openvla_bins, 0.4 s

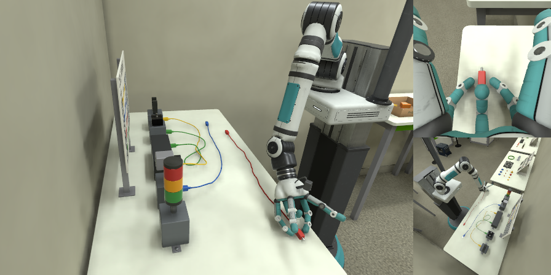R 274 272 763, 14 95 -28, -74 29 61, 97, tips 0 -125 122, 111 -36 130, 14 19 147, 12 -17 93, -23 -7 146. Base. Camera 597, 5 -89 -46

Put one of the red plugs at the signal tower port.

128 128 128 128 128 128 151 128 127 128 128 128 128 125 124 128 128 128 128 133 130 128 128 128 128
